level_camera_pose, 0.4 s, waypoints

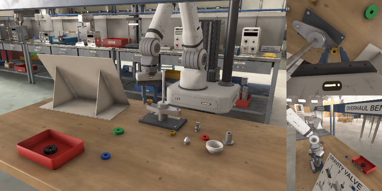R 24 332 943, 0 100 0, -99 0 -16, 35. Base. Camera 420, 0 31 95, 100 1 0
R506583486500600500401500484035 B500500500

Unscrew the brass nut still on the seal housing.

R506583486500600500401499484000
